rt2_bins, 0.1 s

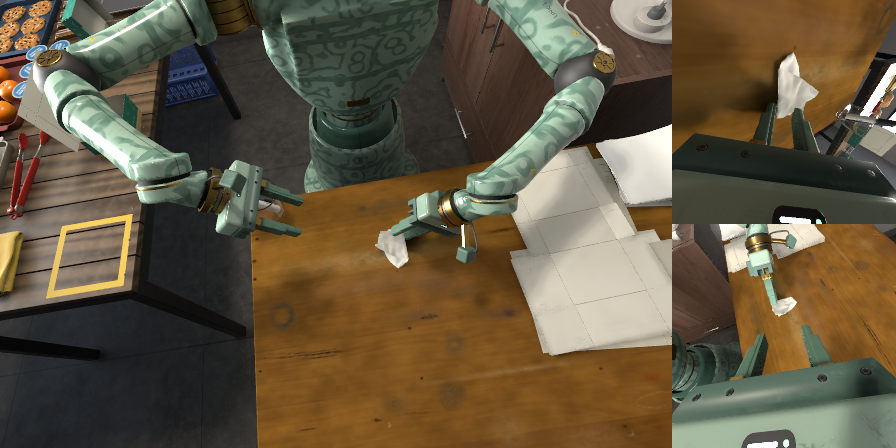R 549 -165 177, 12 76 -64, 99 -17 -1, 48. L 549 32 26, -12 -62 -77, -12 -76 63, 23. Camera 834 -72 713, -43 -4 -90, 13 99 -11

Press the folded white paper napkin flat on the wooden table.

0 128 128 128 128 128 128 144 129 132 130 128 128 128 188
